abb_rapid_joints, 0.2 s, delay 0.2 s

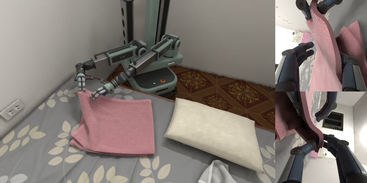R joints 81 88 90 90 -76 -106, 374 -695 141, 100 -9 0, 2 24 97, 0, tips 0 -11 146, 12 6 148, -12 6 147. L joints -62 89 238 37 -13 -20, 435 -638 95, 33 -92 -20, -36 8 -93, 36, tips 0 26 145, 12 -27 147, -12 -27 147. Torso joints 83. Camera 1068 -612 775, -63 28 -73, 39 92 1
T_ROB_R: MoveAbsJ [80.9,88.3,89.8,90.3,-76.0,-105.8], vmax, fine, tool0;
T_ROB_R: g_MoveTo 0.4;
T_ROB_R: Set_thumb [0.0,-11.1,146.2];
T_ROB_R: Set_index [11.5,6.5,147.7];
T_ROB_R: Set_middle [-11.5,6.3,147.1];
T_ROB_L: MoveAbsJ [-62.3,88.9,237.5,37.2,-13.3,-19.7], vmax, fine, tool0;
T_ROB_L: g_MoveTo 35.5;
T_ROB_L: Set_thumb [0.0,25.7,145.4];
T_ROB_L: Set_index [11.5,-27.1,146.6];
T_ROB_L: Set_middle [-11.5,-26.8,146.7];
Set_torso [82.9];

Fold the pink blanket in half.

T_ROB_R: g_MoveTo 0.0;
T_ROB_R: Set_thumb [0.0,1.8,140.7];
T_ROB_R: Set_index [11.5,-4.5,142.5];
T_ROB_R: Set_middle [-11.5,-3.3,142.5];
T_ROB_L: MoveAbsJ [-62.6,87.8,227.7,50.9,-10.0,-31.9], vmax, fine, tool0;
T_ROB_L: g_MoveTo 21.2;
T_ROB_L: Set_thumb [0.0,17.8,145.4];
T_ROB_L: Set_index [11.5,-19.3,146.6];
T_ROB_L: Set_middle [-11.5,-19.0,146.7];
